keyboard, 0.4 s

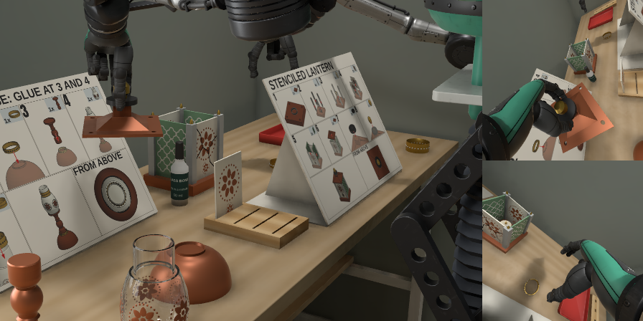R 82 305 1639, 0 100 0, -89 0 46, 89, tips 15 -6 124, 24 96 126, 6 100 125, -10 40 66, -21 39 60. L -195 266 1185, 0 100 0, 13 0 -99, 43, tips 15 -16 124, 24 -75 126, 6 -74 125, -10 -43 56, -22 -42 51. Camera 525, 1 30 95, 100 -2 0

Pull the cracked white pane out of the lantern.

R> a35 s35 e1 x38 thumb 0 16 0 index 0 -15 0 middle 1 -15 0 L> x15
